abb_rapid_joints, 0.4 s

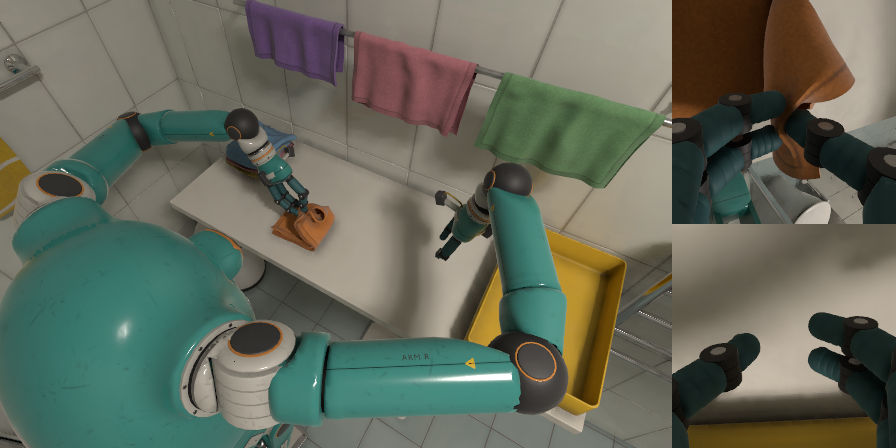R joints 76 78 -56 91 -74 85 -153, 493 -318 978, -1 26 -97, 100 5 0, 28, tips 0 -23 146, 12 22 147, -12 22 147. L joints 68 51 -48 117 -94 71 -10, 411 21 957, 4 -55 -83, 11 -83 55, 0, tips 0 9 144, 12 -7 145, -12 -8 145. Torso joints 468. Base. Camera -14 -412 1667, 48 37 -79, 58 -81 -2
T_ROB_R: MoveAbsJ [75.7,78.1,-56.3,90.9,-74.1,85.4,-152.8], vmax, fine, tool0;
T_ROB_R: g_MoveTo 27.9;
T_ROB_R: Set_thumb [0.0,-22.9,145.6];
T_ROB_R: Set_index [11.5,22.2,146.5];
T_ROB_R: Set_middle [-11.5,22.0,146.7];
T_ROB_L: MoveAbsJ [68.0,51.5,-47.7,117.2,-94.3,71.2,-9.9], vmax, fine, tool0;
T_ROB_L: g_MoveTo 0.0;
T_ROB_L: Set_thumb [0.0,8.7,144.2];
T_ROB_L: Set_index [11.5,-7.2,145.2];
T_ROB_L: Set_middle [-11.5,-7.6,145.3];
Set_torso [468.5];
Set_base [0.0,0.0,0.0];

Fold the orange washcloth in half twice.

T_ROB_R: MoveAbsJ [75.8,78.0,-56.3,90.9,-74.2,85.5,-152.8], vmax, fine, tool0;
T_ROB_R: g_MoveTo 28.0;
T_ROB_R: Set_thumb [0.0,-23.3,145.8];
T_ROB_R: Set_index [11.5,22.3,146.5];
T_ROB_R: Set_middle [-11.5,22.1,146.7];
T_ROB_L: MoveAbsJ [59.8,56.7,-44.7,119.0,-92.5,65.6,-17.3], vmax, fine, tool0;
T_ROB_L: g_MoveTo 0.5;
T_ROB_L: Set_thumb [0.0,-1.4,139.1];
T_ROB_L: Set_index [11.5,-1.1,143.0];
T_ROB_L: Set_middle [-11.5,-0.3,142.4];
